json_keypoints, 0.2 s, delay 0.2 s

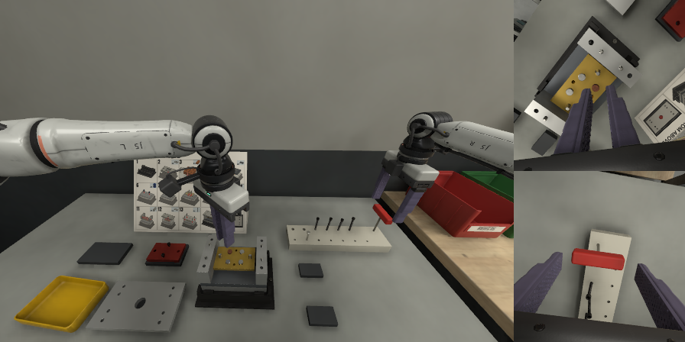R 565 -417 151, 0 0 -100, -100 2 0, 97. L 438 74 170, 0 1 -100, 69 72 1, 19. Base. Camera 160 -1 527, 86 -1 -51, -1 -100 0
{"right": {"points": [565.3, -417.8, 271.1, 623.9, -418.4, 151.1, 506.5, -416.1, 151.2]}, "left": {"points": [437.7, 72.8, 289.6, 451.7, 88.0, 169.7, 424.8, 59.7, 169.4]}, "base": [0.0, 0.0, 0.000]}

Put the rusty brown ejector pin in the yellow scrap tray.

{"right": {"points": [565.4, -417.5, 271.2, 623.9, -418.1, 151.2, 506.5, -415.8, 151.3]}, "left": {"points": [436.4, 68.7, 257.1, 449.6, 83.1, 137.1, 423.4, 54.2, 137.1]}}
